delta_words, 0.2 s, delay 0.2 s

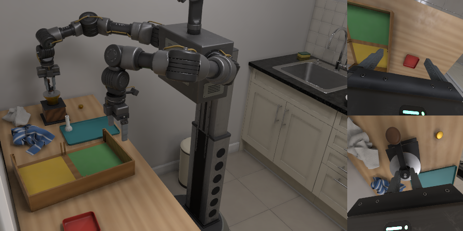R -637 816 1721, 0 100 0, 88 0 48, 26. L -178 684 1095, 0 100 0, 53 0 -85, 110. Base. Camera 1010, 2 49 87, 100 -5 0

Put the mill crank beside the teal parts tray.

R up 18 away 1 tipaway 0 close 26 L right 0 B500500500
